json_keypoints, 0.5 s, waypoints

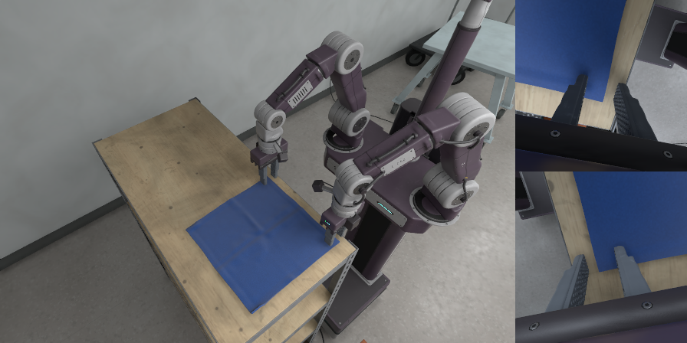R 393 -211 1265, -1 0 -100, 100 3 -1, 34. L 383 74 1266, 0 1 -100, -100 -2 0, 34. Camera 824 303 2082, -39 -52 -76, -79 61 -1
{"right": {"points": [393.9, -211.4, 1385.3, 366.0, -212.1, 1265.5, 420.1, -210.5, 1265.2]}, "left": {"points": [383.5, 72.9, 1385.9, 356.3, 72.9, 1265.9, 410.6, 74.2, 1265.9]}}

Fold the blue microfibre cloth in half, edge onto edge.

{"right": {"points": [391.6, -210.6, 1377.4, 381.7, -211.0, 1257.4, 402.0, -210.4, 1257.4]}, "left": {"points": [382.8, 73.7, 1377.5, 372.2, 73.7, 1257.5, 392.2, 74.2, 1257.4]}}
